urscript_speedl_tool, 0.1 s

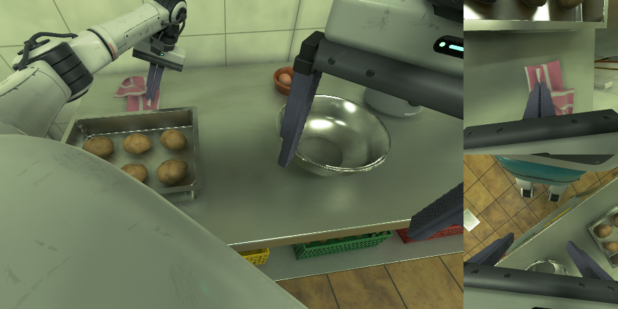R 121 201 125, 0 100 0, -80 0 60, 128. L -253 420 591, -42 91 -6, -90 -42 -13, 3. Camera 455, 0 77 64, 100 0 0

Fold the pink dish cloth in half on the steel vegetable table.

speedl(in_tool([0.000, 0.000, 0.000, 0.00, 0.00, 0.00]), a=5) # right
rq_move(0) # right
speedl(in_tool([0.004, -0.017, 0.017, 0.00, 0.00, 0.00]), a=5) # left
rq_move(245) # left
